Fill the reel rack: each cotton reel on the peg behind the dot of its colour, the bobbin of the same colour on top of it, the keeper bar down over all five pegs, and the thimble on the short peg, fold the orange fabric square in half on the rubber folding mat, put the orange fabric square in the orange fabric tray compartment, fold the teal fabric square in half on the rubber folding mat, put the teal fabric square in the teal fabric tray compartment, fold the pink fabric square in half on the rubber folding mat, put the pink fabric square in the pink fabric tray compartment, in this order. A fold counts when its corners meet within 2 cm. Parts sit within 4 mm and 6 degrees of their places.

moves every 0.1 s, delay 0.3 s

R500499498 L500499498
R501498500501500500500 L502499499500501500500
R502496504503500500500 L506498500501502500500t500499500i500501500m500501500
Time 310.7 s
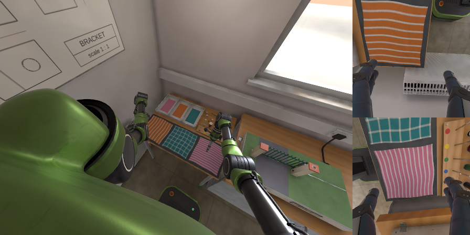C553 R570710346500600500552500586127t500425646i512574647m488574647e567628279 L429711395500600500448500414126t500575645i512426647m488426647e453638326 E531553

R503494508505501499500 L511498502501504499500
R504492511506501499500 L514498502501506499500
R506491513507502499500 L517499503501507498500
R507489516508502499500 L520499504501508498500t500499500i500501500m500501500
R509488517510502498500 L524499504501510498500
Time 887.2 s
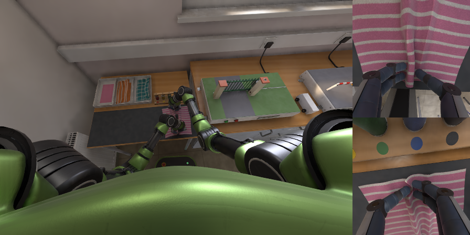C567 R496720365500600501600500506004t500490644i512510645m488510645e541651285 L503719317500600500600500506014t500514642i512484645m488483645e442658242 E497566

Lm500503500
Lt500500501i500501501m500501501
L500500500t500502502i500499501m500499501
Lt500503502i500498501m500498501
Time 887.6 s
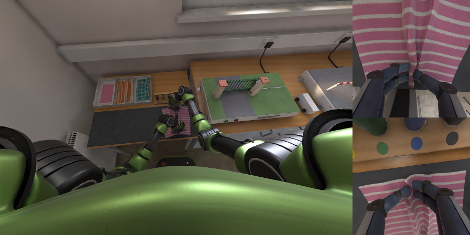C567 R496719365500600501600500506004t500490644i512510645m488510645e541651285 L503720317500600500600500506000t500508641i512491644m488490644e442658241 E497566

Lt500503502i500498501
Lt500503502i500497502m500497502
R500501499 Lt500501501i500499501m500499501
Lt500497499i500503500m500503500
Rt500501501i500498501m500498501 Lt500493497i500506498m500506498
R500500499 Lt500492497i500507498m500506498
Rt500502501i500497501m500497501 Lm500506498
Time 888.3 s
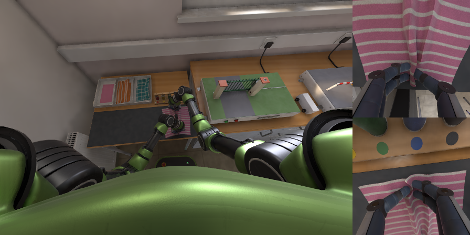C567 R496719365500600501600500506004t500489644i512510645m488510645e541651285 L503720317500600500600500506002t500509644i512490645m488490645e442658241 E497566

Rt500503501i500496501m500496501 Li500505498
Rt500504500i500495500m500495500 Lt500494498i500506498
Rt500505500i500494499m500494499
Rt500505500i500496499m500493499
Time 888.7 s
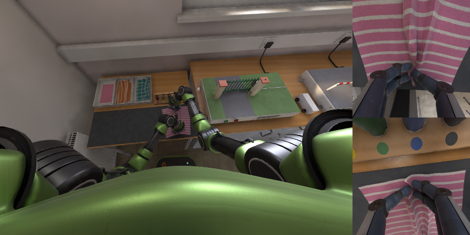C567 R497719365501600500600499506001t500491645i512508647m488509647e541651285 L503720317500600500600500507000t500506642i512493645m488492644e442658241 E497566

Rt500503499m500496499 Lm500506498
Rt500508496i500492496m500491496 Lt500494497
Rt500513493i500487494m500487494
Rt500515493i500486494m500486494 L500500499
R500499499 L500498499
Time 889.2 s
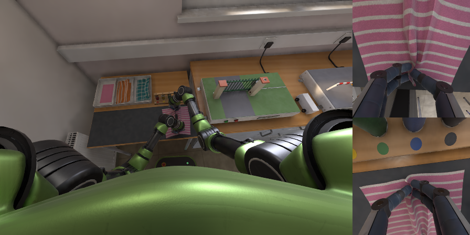C567 R496719365501600500600499506000t500492646i512507647m488507648e541651285 L502720317500600500600500506000t500505643i512493645m488492645e442658241 E497566

R500497499 L500495500
R500494498 L500492500i500506498
R500491498 L500490500
R500489498 L500490499
R500490499 L500491499m500506498
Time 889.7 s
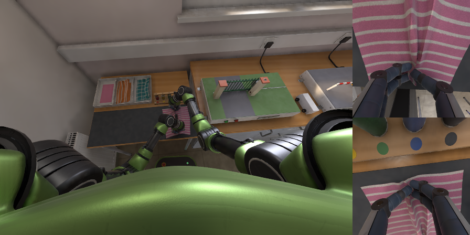C567 R496719365501600500600499506000t500494645i512505647m488506647e541651284 L502719317500600500600500506000t500505642i512493645m488493645e442658241 E497566

R500494499 Li500506497
hold
hold
R500496499 L500497500
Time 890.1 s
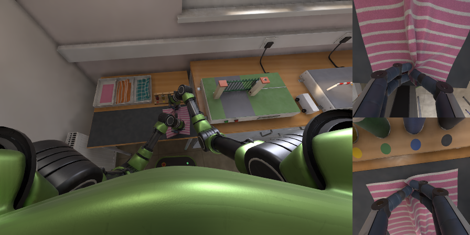C567 R497716364500600500600500506000t500494645i512505647m488506647e542651283 L502716317500600500600500506000t500505642i512493645m488493645e442658241 E497566

R500494499 L500495500
R500492499 L500492499
R500492498 L500492499
R500492498 L500492499
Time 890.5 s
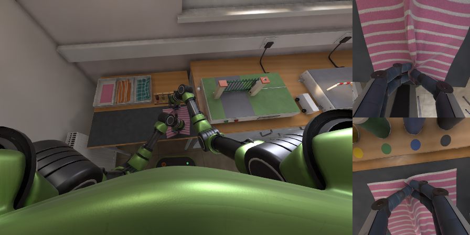C567 R497715364500600500600499506000t500494645i512505647m488506647e542651283 L502715317500600500600500506000t500505643i512493645m488493645e442658241 E497566

R500493499 L500493500
R500495499 L500495500
hold
L500499499
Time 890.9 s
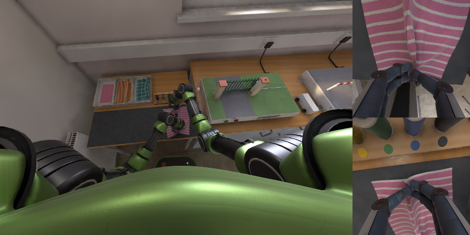C567 R496712364500600501600500506000t500494645i512505647m488506647e542651283 L502712317500600500600500506000t500505643i512493645m488493645e442658241 E497566

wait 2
R500500499t500511494i500491495m500490495
R500501499t500506497i500495498m500495497
R500503499t500492499i500509499m500508499
R500505499t500496500i500504500m500504500
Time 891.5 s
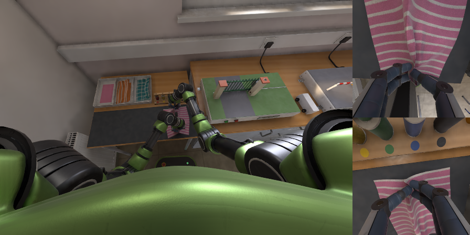C567 R496711364500600500600499506000t500494645i512505647m488506647e542651283 L502711317500600500600500506000t500505643i512493645m488493645e442658241 E497566

R500507500t500487501i500513500m500512500
R501508500t500482501i500517501m500517501
R501508500t500483500i500517500m500517500
R501507499
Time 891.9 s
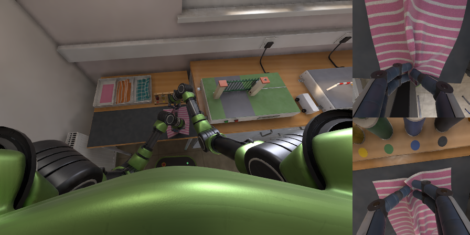C567 R496713364501600500600499506007t500487645i512511646m488512647e542651283 L502711317500600500600500506000t500505643i512493645m488493645e442658241 E497566

R501505499
hold
R500500499
hold
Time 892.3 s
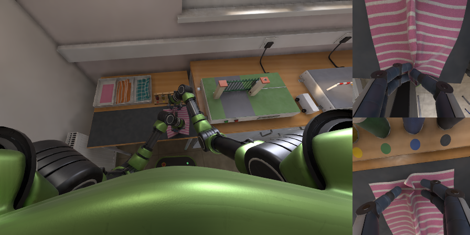C567 R497716364500600500600499506039t500471645i512527647m488527647e542651283 L502711317500600500600500506000t500505643i512493645m488493645e442658241 E497566

hold
R500502499t500502500i500499500m500498500
R500505499t500505499i500496499m500495499
R499507499t500501500i500499500m500499500
R499506499t500504499i500496499m500496499
Rt500502501i500498501m500498501
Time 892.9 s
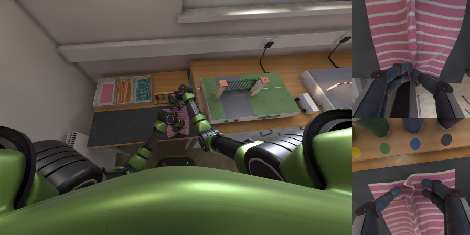C567 R497717364501600500600499506038t500472645i512527646m488527646e542651283 L502711317500600500600500506000t500505643i512493645m488493645e442658241 E497566

Rt500503500i500498500m500498500
Rt500507498i500495499m500494499
Rt500501500i500499500m500499500
R500500499t500502500i500498500m500497500
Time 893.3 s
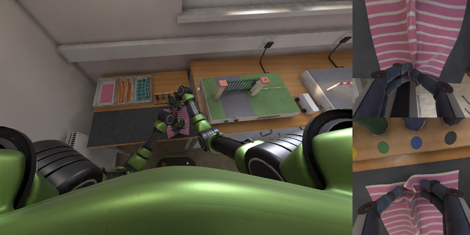C567 R496718364501600500600499506033t500475645i512525646m488524647e542651284 L502711317500600500600500506000t500505643i512493645m488493645e442658241 E497566

Rt500500502i500499501
Rt500502500i500498500
Rt500507498i500494499m500494499
Rt500501500i500499500m500499500
Rt500504499i500497499m500497499
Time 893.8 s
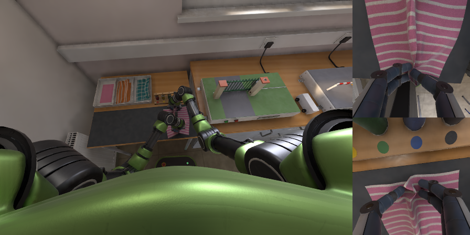C567 R496719364500600500600499506025t500479645i512522646m488520646e541651284 L502711317500600500600500506000t500505643i512493645m488493645e442658241 E497566

Rt500498502i500500501m500501501
Rt500502500i500498500m500498500
Rt500500501i500499501m500499501
Rt500503500i500498500m500498500
Rt500507497i500495498m500495498
Rt500504500i500495500m500495500
hold
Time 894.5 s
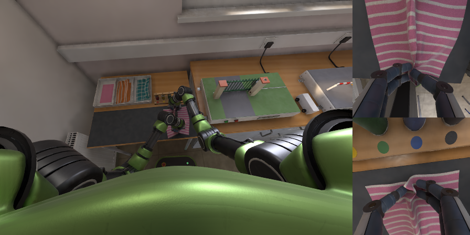C567 R496719364500600500600499506018t500483645i512518646m488517646e542651284 L502711317500600500600500506000t500505643i512493645m488493645e442658241 E497566

Ri500498501
Rt500502499i500498499m500498499
Rt500502500i500497500m500497500
Rt500504500i500496500m500496500
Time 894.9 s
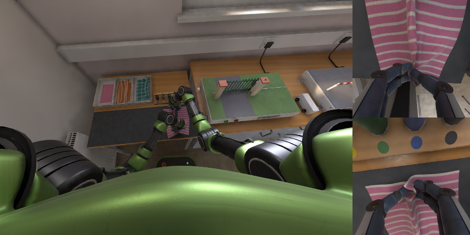C567 R496719364500600500600499506008t500487645i512512646m488512646e542651284 L502711317500600500600500506000t500505643i512493645m488493645e442658241 E497566

Rt500503501
Rt500503500i500496500m500496500
Rt500504500i500496500m500496500
Rt500504500i500496500m500496500
Rt500504500i500495500m500495500
